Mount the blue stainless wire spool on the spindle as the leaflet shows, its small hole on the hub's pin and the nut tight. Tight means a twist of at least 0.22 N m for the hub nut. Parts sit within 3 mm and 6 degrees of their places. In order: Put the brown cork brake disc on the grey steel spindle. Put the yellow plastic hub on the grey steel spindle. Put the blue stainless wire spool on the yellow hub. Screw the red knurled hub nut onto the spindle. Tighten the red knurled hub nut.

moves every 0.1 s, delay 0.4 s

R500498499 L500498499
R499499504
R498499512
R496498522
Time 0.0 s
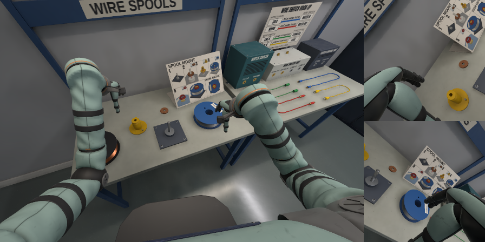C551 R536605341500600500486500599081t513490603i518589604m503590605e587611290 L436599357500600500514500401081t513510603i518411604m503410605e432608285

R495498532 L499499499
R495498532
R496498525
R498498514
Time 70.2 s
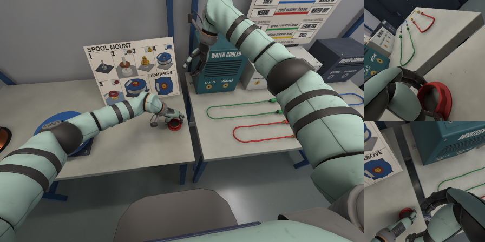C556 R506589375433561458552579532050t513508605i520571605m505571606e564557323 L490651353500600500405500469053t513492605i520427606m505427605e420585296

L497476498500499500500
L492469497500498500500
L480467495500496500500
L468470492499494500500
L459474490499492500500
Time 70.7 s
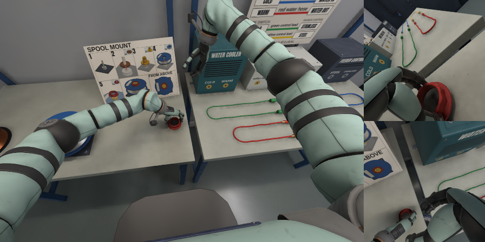C556 R506589375433561458552579532050t513508605i520571605m505571606e564557323 L490647353500600500405500469053t513492604i520427606m505427605e419584296

L454477490500491500500
L452479489500491500500
L452481489499491500500
L451482489499490500500
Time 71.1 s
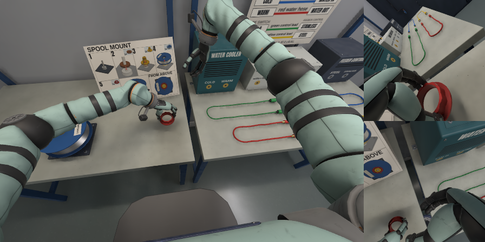C556 R506589375433561458552579532050t513508605i520571605m505571606e564557323 L480634351500600501408500462053t513492604i520427606m505427605e407577295

L451483490499490500500
L451484489499490500500
L450485489499490500500e475483471
L450487489499490500500e477482470
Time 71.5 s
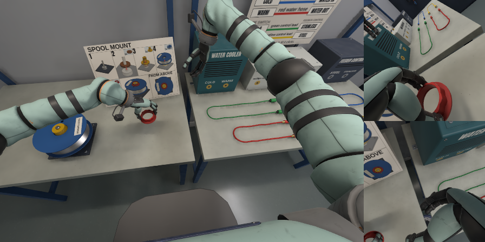C556 R506589375433561458552579532050t513508605i520571605m505571606e564557324 L462626347500600501413501451053t513492604i520427606m505427605e390571285

L450488490500490500500
L450490489500490500500
L451490489499490500500
L451492489499490500500
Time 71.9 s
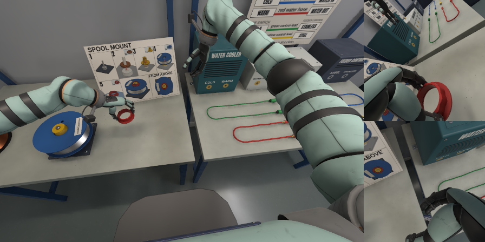C556 R506589375433561458552579532050t513508605i520571605m505571606e564557324 L437619342500600500423501436053t513492604i520427606m505427605e377564272

L450493489500490501500
L449494489500490501500
L450495490500490500500
L451497490500490500500
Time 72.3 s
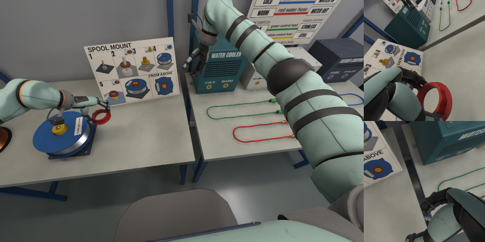C556 R506589375433562458552579532050t513508605i520571605m505571606e564557324 L415615337501600500434501425053t513492604i520427606m505427605e369557258

L452499489499490501500
L456503490499491501500
L464508492500492500500
L477512494
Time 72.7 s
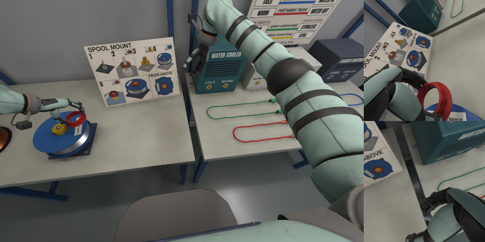C556 R506589375433562458552579532050t513508605i520571605m505571606e564557324 L393613333501600501446501416053t513492604i520427606m505427605e366551246

L490512497500498501500
L498507499
L501501499
hold
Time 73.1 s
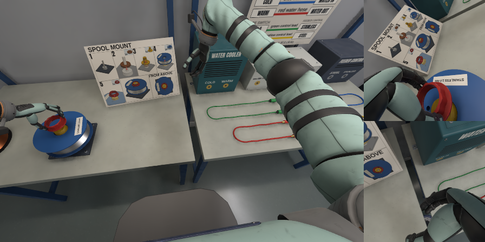C556 R506589375433562458552579532050t513508605i520571605m505571606e564557324 L375616329501600500457501410053t513492604i520427606m505427605e365549240

hold
hold
hold
L502498500
L503498500
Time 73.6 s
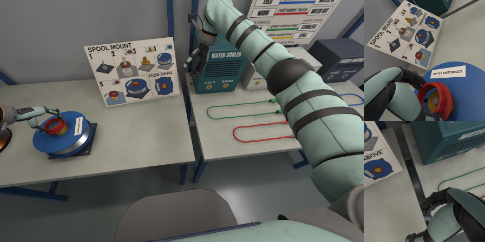C556 R506589375433562458552579532050t513508605i520571605m505571606e564557324 L373620329500600500458500409053t513492604i520427606m505427605e365551240

hold
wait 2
L501501499
L501504499
L501505499
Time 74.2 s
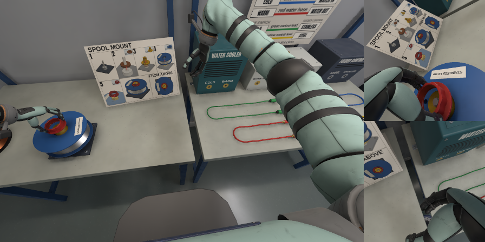C556 R506589375433562458552579532050t513508605i520571605m505571606e564557324 L373620329500600500458500409053t513492604i520427606m505427605e365551240

L501504498
L501504498
L501504499500502500500
L501502499500511500500
L501500499500522500500
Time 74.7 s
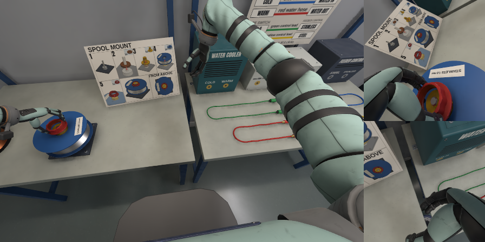C556 R506589375433562458552579532050t513508605i520571605m505571606e564557324 L373622329500600500458500409053t513492604i520427606m505427605e365552241

L500499499500534500500
L500499500500543501500
L501499500501548501500
L501499500500551500500
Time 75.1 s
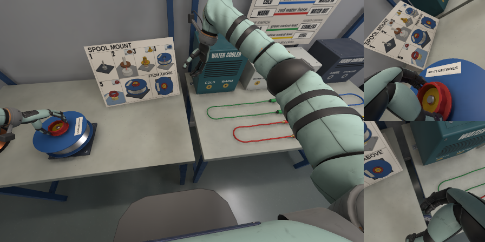C556 R506589375433562458552579532050t513508605i520571605m505571606e564557324 L373624329501600500451500413053t513491604i520427606m505426605e365555242

L501499500500552501500
L501499500500551501500
L501499500500551501500
L502498500500552502500
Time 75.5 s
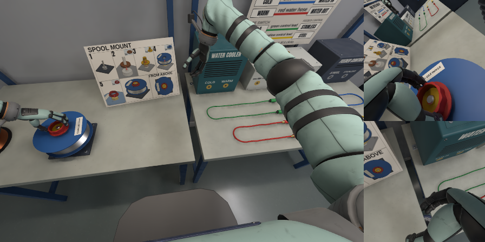C556 R506589375433562458552579532050t513508605i520571605m505571606e564557324 L373624329500600501410501456053t513491604i520427606m505426605e368561254

L502498500500552502500
L502498500500551502500
L502497499500552502500
L502497499500552502500
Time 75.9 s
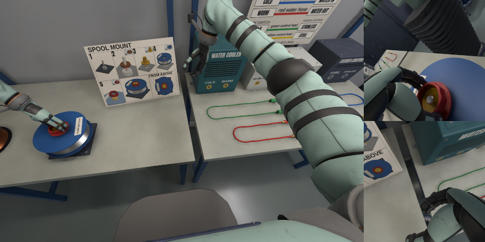C556 R506589375433562458552579532050t513508605i520571605m505571606e564557324 L373624330502600501405502532053t513491604i520427606m505426605e380561276

L502498499500552502500
L502497499500552501500
L502497499500553501500
L502497499501553501500
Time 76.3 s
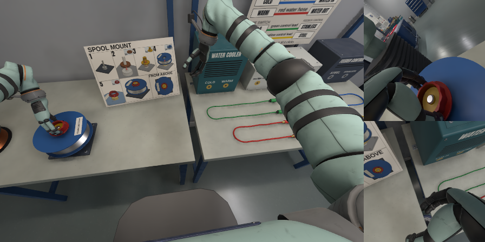C556 R506589375433562458552579532050t513508605i520571605m505571606e564557324 L373624330502600501455500589053t514491604i520426606m505426605e390558288

L501497498501552501500
L501497498501552500500
L501497499501551500500
L501497498501551500500
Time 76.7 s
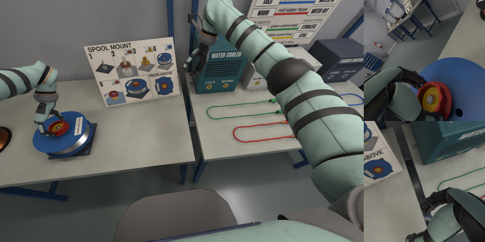C556 R506589375433562458552579532050t513508605i520571605m505571606e564557324 L374624330501600500522500598053t514491604i520426606m505426606e387549286

L501497498500551500500
L501497498500551500500
L501497498500551499500
L501497498500551499500
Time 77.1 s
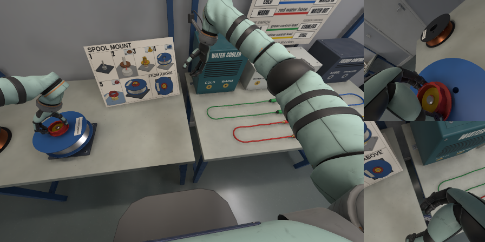C556 R506589375433562458552579532050t513508605i520571605m505571606e564557324 L374624329500600500589500545053t513491604i520426606m505426606e381541278

L501497498501551499500
L500497498501551499500
L500497498500549499500
L501497498500545499500
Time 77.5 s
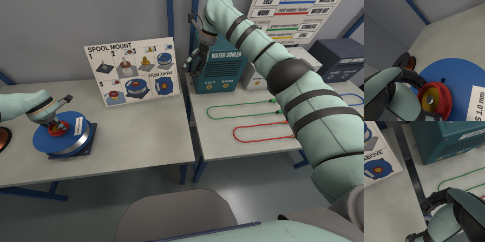C556 R506589375433562458552579532050t513508605i520571605m505571606e564557324 L374624329500600499595500468053t513491604i520426606m505426606e373537265

L501497498501538499500
L501497499501529499500
L501496499501515499500
L501496499500504500500
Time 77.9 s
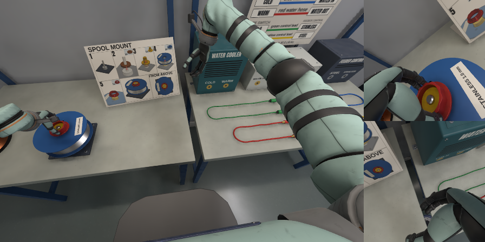C556 R506589375433562458552579532050t513508605i520571605m505571606e565557324 L374624329500600499546499411053t513491604i520426606m505426606e369535251

hold
hold
L502494499t500485499i499509500m500509499
L502492500500498500500t500495500i500503500m500503500
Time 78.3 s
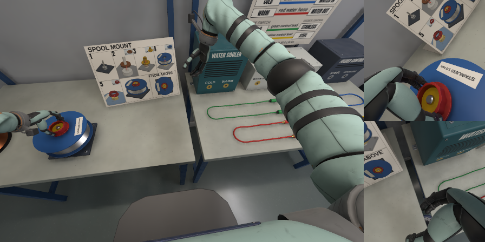C556 R507589375433562458552579532050t513508605i520571605m505571606e565557324 L374624329500600500504500400053t512491604i520426606m505426606e369533249

L502493500500488500500t500501500i500499500m500499500
L502494499500476500500i500498500m500498500
L502496499500465500500t501501500i500497500m500497500
L502497500500456500500t501501500i500497500m500497500e503505516
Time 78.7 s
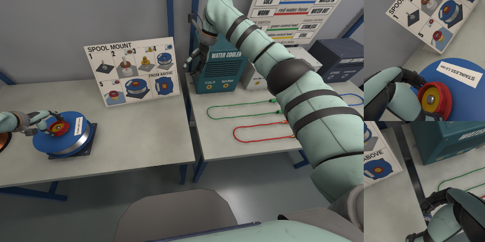C556 R506589375433562458552579532050t513508605i520571605m505571606e565557324 L374624329500600500504500400053t513491604i520426606m505426606e369533249

L501498500500450500500t501506500i500494500m500495500
L501499500500447501500t500506500m500497500
L502499499499447501500i500498500m500499500e515503540
L502499499499447501500t500502500i499501500
